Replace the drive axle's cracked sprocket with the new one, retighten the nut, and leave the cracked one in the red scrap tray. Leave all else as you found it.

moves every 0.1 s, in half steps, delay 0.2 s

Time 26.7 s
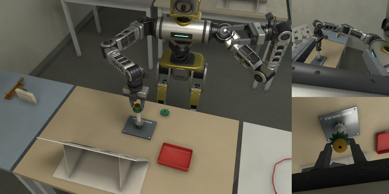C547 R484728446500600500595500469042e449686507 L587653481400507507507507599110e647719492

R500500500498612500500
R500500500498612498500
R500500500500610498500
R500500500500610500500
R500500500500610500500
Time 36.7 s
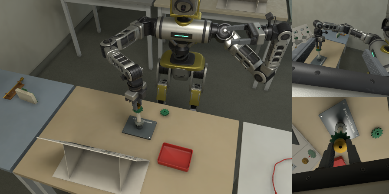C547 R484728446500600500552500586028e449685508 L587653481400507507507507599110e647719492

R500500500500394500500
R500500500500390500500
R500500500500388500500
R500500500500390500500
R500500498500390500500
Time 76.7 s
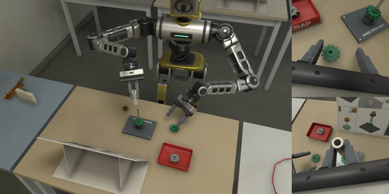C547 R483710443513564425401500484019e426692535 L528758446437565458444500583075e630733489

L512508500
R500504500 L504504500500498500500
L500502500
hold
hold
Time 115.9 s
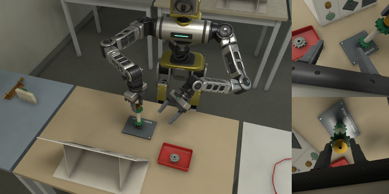C547 R484729446500600500560500580042e449685508 L515735434434564459447500585075e615726479

R500500500500390500500
R500500500500388500500
R500500500498388500500
R500500500498388500500
R500500500500388500500
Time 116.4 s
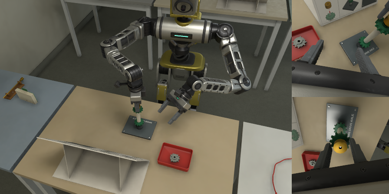C547 R484729446500600500486500599042e449685508 L515735434434564459447500585075e615726479

R500500500500388500500
R500500500500388500500
R500500500500388500500
R500500500500388500500
R500500500500388500500
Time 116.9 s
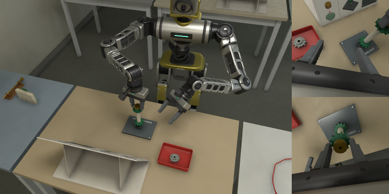C547 R484729446500600500406500535042e449686508 L515735434434564459447500585075e615726479

R500500500498388500500
R500500498498386500500
R500500500500388500500
R500500500500388500500
R500500500500388500500
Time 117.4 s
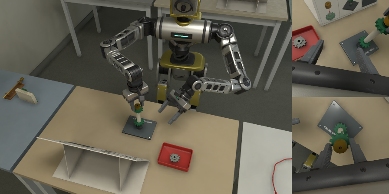C547 R484729446500600500418500443042e449686508 L515735434434564459447500585075e615726479

R500500500500388500500
R500500500500388500500
R500500500500388500500
R500500500500388500500
R500500500500396500500
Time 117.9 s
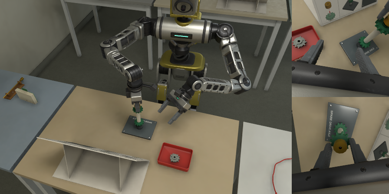C547 R484729446500600500521500402042e449686508 L515735434434564459447500585075e615726479

R500500500500434500500
hold
hold
hold
R500500500500500500460
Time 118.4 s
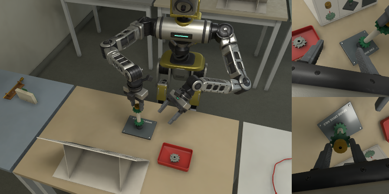C547 R484729446500600500580500440042e449686508 L515735434434564459447500585075e615726479

hold
hold
hold
R500500500500526500500
R500500500500570500500
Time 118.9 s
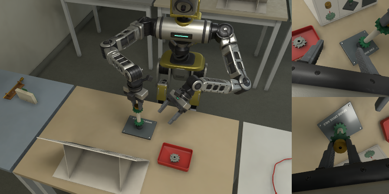C547 R484729446500600500580500440027e449686508 L515735434434564459447500585075e615726479

R500500500500598500500
R500500500500606500500
R500500500500610500500e500492500
R500500500500610500500
R500500500500608500500
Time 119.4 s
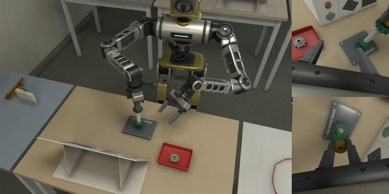C547 R484729446500600500517500402027e449686508 L515735434434564459447500585075e615726479

R500500500500608500500
R500500500500610500500
R500500500500610500500
R500500500500610500500
R500500500500610500500
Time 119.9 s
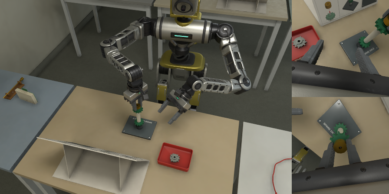C547 R484729446500600500424500435027e449685508 L515735434434564459447500585075e615726478

R500500500500608498500
R500500500500608498500
R500500500500610498500
R500500500500610498500
R500500500500584498500
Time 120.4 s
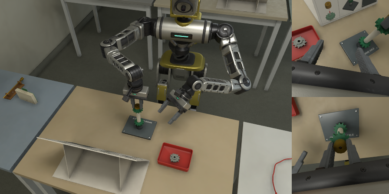C547 R484729446500600500406500533027e449685508 L515735434434564459447500585075e615726478

R500500500500540498500
hold
hold
R500500500500516498500
R500500500500532498500
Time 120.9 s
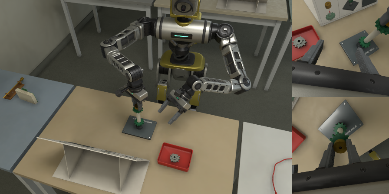C547 R484729446500600500432500573027e449685508 L515735434434564459447500585075e615726478

R500500500500536498500
R500500500500536498500
R500500500500538498500
R500500500500538500500
R500500500500538500500
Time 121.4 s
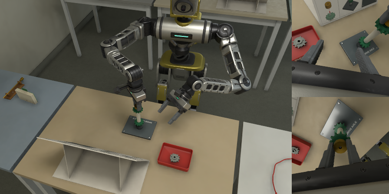C547 R484729446500600500453500588027e449685508 L515735434434564459447500585075e615726478

R500500500498538500500
R500500500498538500500
R500500500500536500500
R500500500500528500500
R500500500500520500500
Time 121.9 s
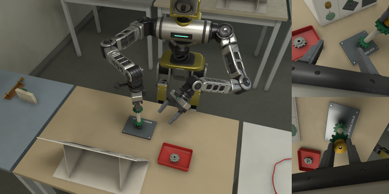C547 R484729446500600500488500599027e449685508 L515735434434564459447500585075e615726478

R500500500500518500500
R498500500500518500500
R500500500500498500500
hold
hold
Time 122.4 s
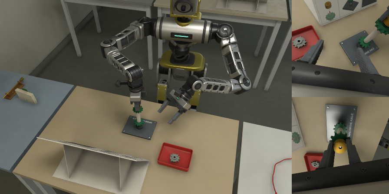C547 R484729446500600500502500600027e449685508 L515735434434564459447500585075e615726478

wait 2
R500500500500498500540
R500500500500498500540
R500500500500498500540
R500500500500498500517
hold
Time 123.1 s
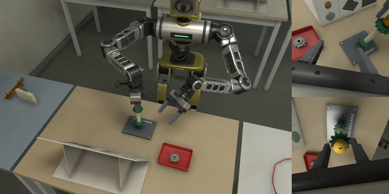C547 R484729446500600500500500600063e449685508 L515735434434564459447500585075e615726478

hold
R500498500
R500484500
R500464500
R494456504496496502500
R484458508490488506500
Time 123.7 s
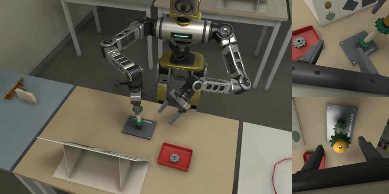C547 R484728446500600500499500600080e449685508 L515735434434564459447500585075e615726478

R468470511478474511500
R456482515467462519500
R447490520461456521500
R445492520459452521500
R445490520459452523500
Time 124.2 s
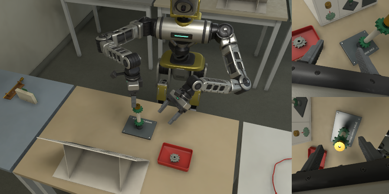C547 R479719448494599487485512598080e441681515 L515735434434564459447500585075e615726478

R447490520459452523500
R451490521461454521500
R455490521463458519500
R468492515472468515500
R478494509482478509500
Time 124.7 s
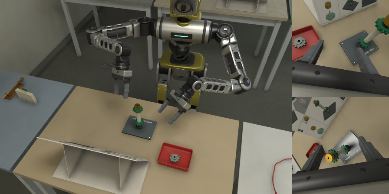C547 R463716454490581443436539566080e423686540 L515735434434564459447500585075e615726478

R490498506490488506500
R496500502
hold
hold
hold
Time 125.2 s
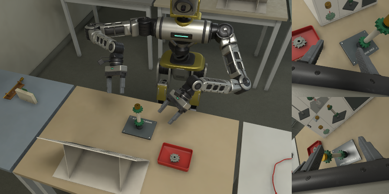C547 R457714457495570429422542546080e419688554 L515735434434564459447500585075e615726478

hold
hold
hold
hold
hold
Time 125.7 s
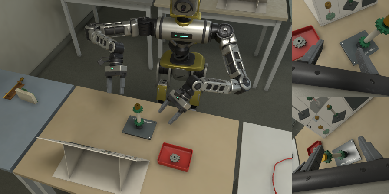C547 R457714456495570429422542546080e419688554 L515735434434564459447500585075e615726478

hold
hold
hold
hold
hold
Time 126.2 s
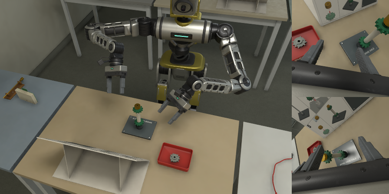C547 R457714456495570429422542547080e419688554 L515735434434564459447500585075e615726478

done
